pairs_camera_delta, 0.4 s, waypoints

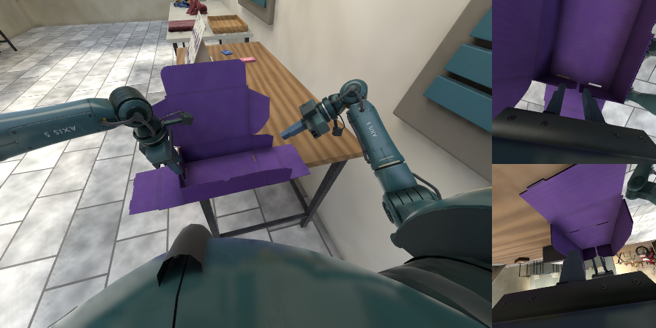R 126 -93 576, -77 44 47, 6 78 -62, 0. L -199 2 523, 11 54 84, 28 79 -55, 33. Base. Head -14 49. Camera 1254, 0 -66 -75

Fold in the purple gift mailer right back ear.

R: position x=-20 y=-40 z=+75 rotation rx=+0.2 ry=+0.8 rz=+0.5 | L: position x=-1 y=+5 z=+3 rotation rx=-0.4 ry=+0.1 rz=+0.1 grip=+1 | base forward=+0 left=+0 turn_left=+0.0
